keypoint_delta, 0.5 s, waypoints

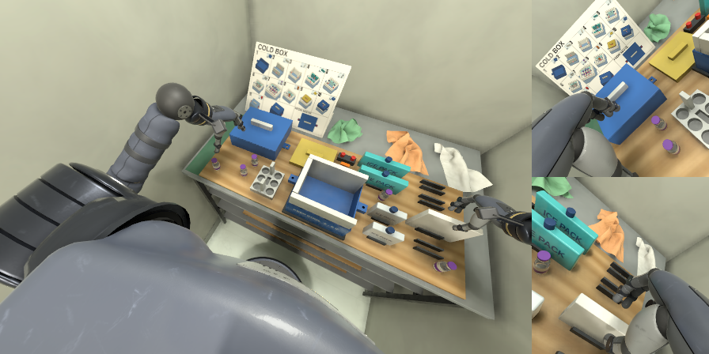R 556 535 171, -1 100 1, 41 0 91, 44, tips 15 17 125, 24 76 126, 6 76 126, -10 40 66, -21 39 60. L -115 460 408, 0 100 0, -60 0 -80, 96, tips 15 12 123, 21 -106 124, 4 -106 125, -13 -107 122, -28 -104 102. Base. Camera 685, 0 87 50, 100 0 0

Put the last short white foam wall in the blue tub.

R511508497502500503502500493t500503500i499497500m500498500r500500500l500500500 L499500500501500499500500500 B500500500
